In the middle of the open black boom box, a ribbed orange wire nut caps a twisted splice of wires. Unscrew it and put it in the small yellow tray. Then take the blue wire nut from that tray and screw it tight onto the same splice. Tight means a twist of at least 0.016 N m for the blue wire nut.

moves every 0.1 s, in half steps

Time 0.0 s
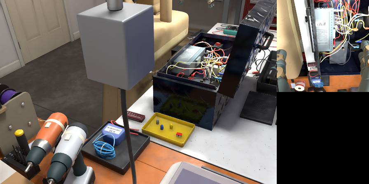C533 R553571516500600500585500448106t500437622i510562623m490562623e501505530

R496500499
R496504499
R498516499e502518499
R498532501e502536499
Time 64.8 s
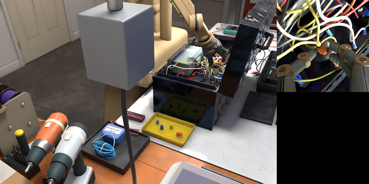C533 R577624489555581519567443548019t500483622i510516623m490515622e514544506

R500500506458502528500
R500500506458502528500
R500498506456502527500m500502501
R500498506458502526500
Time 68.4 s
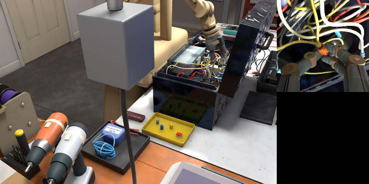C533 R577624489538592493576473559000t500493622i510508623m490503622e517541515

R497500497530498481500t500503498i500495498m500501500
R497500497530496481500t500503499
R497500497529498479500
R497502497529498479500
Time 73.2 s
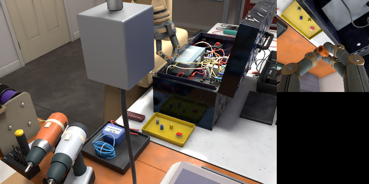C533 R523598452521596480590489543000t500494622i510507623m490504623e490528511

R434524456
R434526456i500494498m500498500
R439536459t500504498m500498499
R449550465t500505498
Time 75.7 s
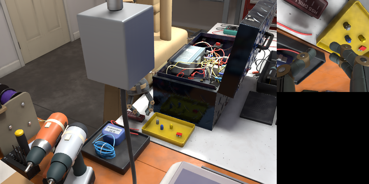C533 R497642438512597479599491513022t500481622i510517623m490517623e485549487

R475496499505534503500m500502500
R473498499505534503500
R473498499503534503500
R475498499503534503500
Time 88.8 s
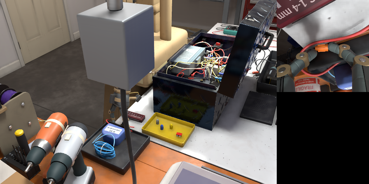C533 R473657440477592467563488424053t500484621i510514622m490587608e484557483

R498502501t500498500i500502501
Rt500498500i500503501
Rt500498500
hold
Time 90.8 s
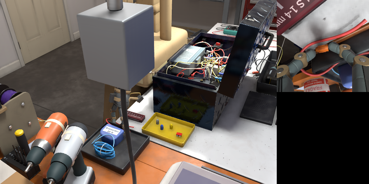C533 R473657440476592468552484416056t500482620i510515623m490588607e484557483

hold
R498502501t500497501i500501500
hold
Rt500498502
Rt500499501
Ri500501500
Rt500501500i500499500
hold
R499502498
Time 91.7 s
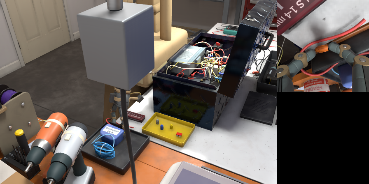C533 R473657440476592468552484416055t500482621i510515623m490588607e484557483

Ri500499500
Ri500499500
Ri500499500
Ri500499500
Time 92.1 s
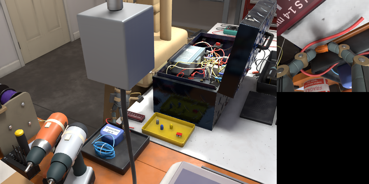C533 R473657440476592468551484416054t500482621i510514623m490587607e484557483

Ri500499500
Rt500501500i500499500
Ri500499500
Ri500499500
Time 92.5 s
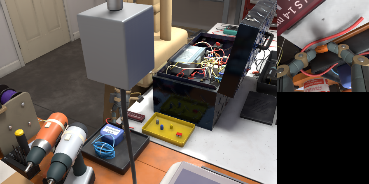C533 R473657440476592468551484416053t500483621i510513623m490587607e484557483

hold
hold
R498496501
R498488501
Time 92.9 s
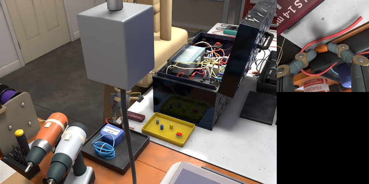C533 R473656440476592468551484416053t500483621i510513623m490587608e484557483

R500478500
R504472499i500499500
R507478496503494497500
R509488495507486496500
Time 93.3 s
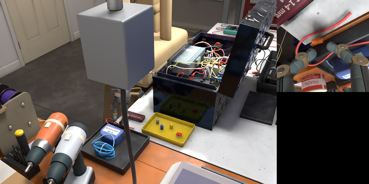C533 R474651440478593469554485417052t500483621i510512623m490587608e484553485

R510490493510482497500i500499500
R510492493510482497500
R510492493510484497500
R510492493510484497500i500499500
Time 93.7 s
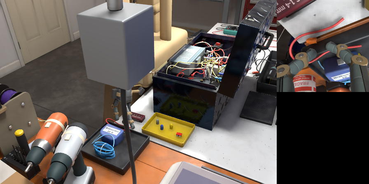C533 R477649438483595474564490424052t500483621i510511623m490587608e484552485

R512492492509482495500
R514492492509480495500
R530494487506470498500i500499500
R545498483502460499500
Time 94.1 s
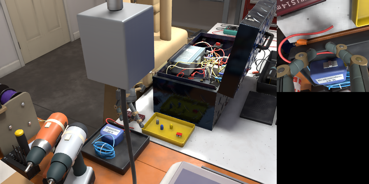C533 R483648436490597476577493437051t500483621i510510623m490587608e484553485

R551500483500456500500
R551500483499456498500
R551500482499456498500
R551498482499454498500
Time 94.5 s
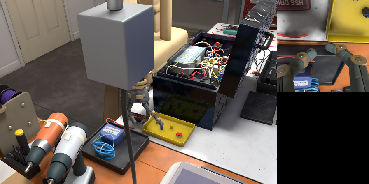C533 R495648432498597474594493466051t500483621i510510623m490587608e489555484

R551498483499454498500
R551500483499456498500
R551500482500456500500
R553500481498456501500
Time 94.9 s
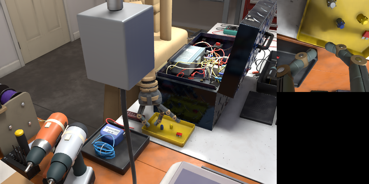C533 R507648428507597476600493499051t500483621i510510623m490587608e492560483

R554504487497456497500
R554510491495458495500
R544520494495466497500
R529528498497478497500
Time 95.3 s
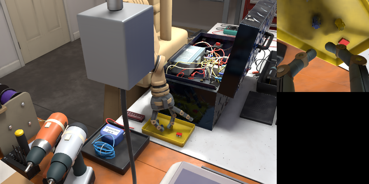C533 R518651426515596476596492527051t500483621i510510623m490587608e496566482

R513528501497490497500
R502522501498496499500
R499512502
R498504501
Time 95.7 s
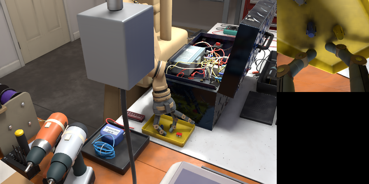C533 R520655426516596476595491530051t500483621i510510623m490587608e497570482

hold
hold
Ri500501500
hold
hold
Ri500501500
hold
hold
Rt500499500i500501500
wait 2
R484468500502508499500t500500499i500502500
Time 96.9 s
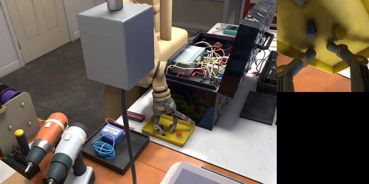C533 R519655426516596476595491529053t500483621i510512623m490587608e497570482

R467440501502516501500t500501500i500502500
R455452504505526503500i500503500
R446478509505534503500i500503500
R447494513502536501500i500503500
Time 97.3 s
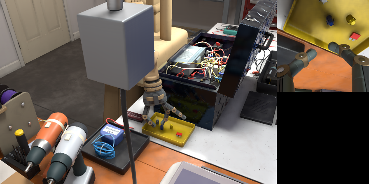C533 R509646427510596475599492508054t500483620i510515623m490587608e493561483

R450498516502536501500i500503500
R453498517502536501500t500499500i500503500
R453498517500538500500i500503500
R453498517500538500500
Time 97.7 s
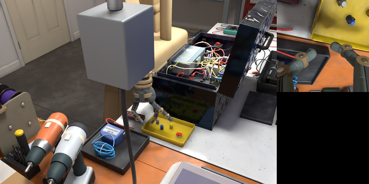C533 R499646431503597474598492480056t500483621i510518623m490587608e490556484

R453498517501536502500i500502500
R453498517501536502500
R455498517500538500500
R454498515500538500500
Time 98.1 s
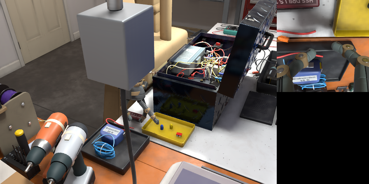C533 R489645434496596474588492454057t500483621i510519623m490587608e487552485

R453498517500536500500
R453500517498536501500
R457502516494534502500
R466504514492526502500
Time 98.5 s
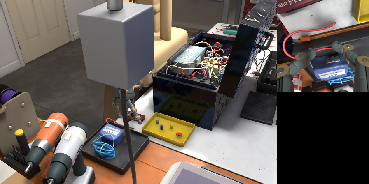C533 R479646438489596473574490433057t500483621i510519623m490587608e483550486

R476506511492520502500
R480506510490518503500t500499501
R480506510490516503500
R484508509492514502500
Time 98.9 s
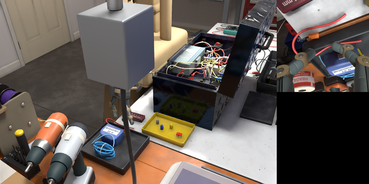C533 R475647439484593468565486425058t500482621i510519623m490587608e482549487

R488512508494510502500
R488512508494510502500
R487512506494510502500
R492516502496506501500
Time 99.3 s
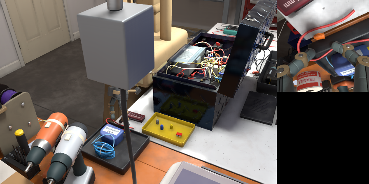C533 R473650440480592466560484422058t500481622i510519623m490587608e482551486

R497520503
R499512502
hold
R498500501
hold
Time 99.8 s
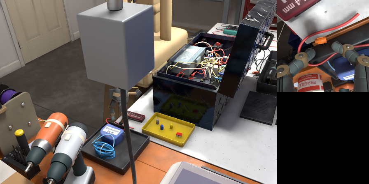C533 R473652441480592466560484422058t500481622i510519623m490587608e482553485

R498502501
R500506500500504500500
R499510498501508502500
R498512501501508502500
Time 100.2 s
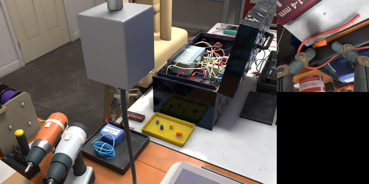C533 R473654440478592467557485419058t500481622i510519623m490587608e483554484

R498512501
R498512501500502500500
R498512501
hold
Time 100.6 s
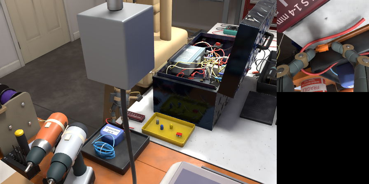C533 R473656440477592467556485418058t500482621i510519623m490587608e484556483

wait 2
Rt500500499
Ri500498501
Rt500501501
hold
Ri500497499
Rt500501501i500497499
Rt500501501i500497499
Rt500501501
Rt500502501i500498500
